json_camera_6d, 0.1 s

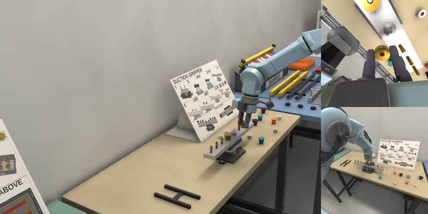R 332 69 1483, -11 96 26, -47 -28 84, 27. Base. Camera 715, -5 -94 -34
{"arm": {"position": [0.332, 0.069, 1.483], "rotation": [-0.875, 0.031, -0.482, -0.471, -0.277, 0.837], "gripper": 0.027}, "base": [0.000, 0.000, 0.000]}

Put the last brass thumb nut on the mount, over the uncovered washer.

{"arm": {"position": [0.325, 0.065, 1.486], "rotation": [-0.682, 0.107, -0.723, -0.727, -0.207, 0.655], "gripper": 0.000}, "base": [0.000, 0.000, 0.000]}
